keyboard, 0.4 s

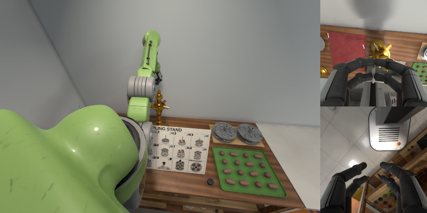R 238 846 -117, 0 100 0, -64 0 77, 29, tips 18 -23 147, 18 23 146, -18 23 146, -18 -23 147. L -46 427 688, -1 100 2, 100 1 -4, 0, tips 18 7 129, 18 -5 129, -18 -9 130, -18 9 130. Base. Head 50 42. Camera 1654, 0 67 74, 100 0 0

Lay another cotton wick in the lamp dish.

L> d97 f24 w5 e17
